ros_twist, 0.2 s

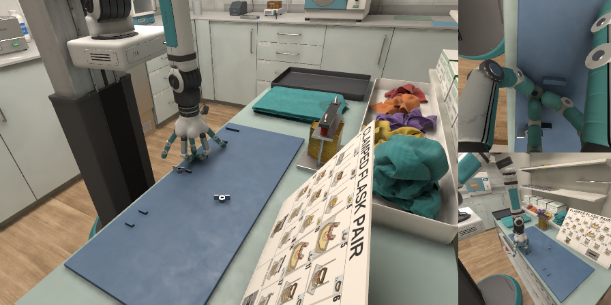R 370 -123 18, 0 0 -100, 56 -83 0, 16, tips 0 -15 133, 101 -33 139, 10 13 133, -10 13 133, -95 -31 143. Base. Camera 739 -759 496, -31 78 -54, 94 35 -4

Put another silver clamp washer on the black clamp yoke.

twist: {linear: {x: -0.002, y: -0.001, z: 0.055}, angular: {x: 0.00, y: 0.00, z: 0.00}}
gripper: {position: 0.001}
thumb: {thumb_x: 0.000, thumb_y: 0.000, thumb_z: 0.000}
index: {index_x: 0.008, index_y: -0.003, index_z: -0.002}
middle: {middle_x: -0.005, middle_y: 0.000, middle_z: 0.000}
ring: {ring_x: 0.000, ring_y: 0.000, ring_z: 0.000}
little: {little_x: 0.000, little_y: 0.000, little_z: 0.000}
cmd_vel: {linear: {x: 0.000, y: 0.000}, angular: {z: 0.00}}
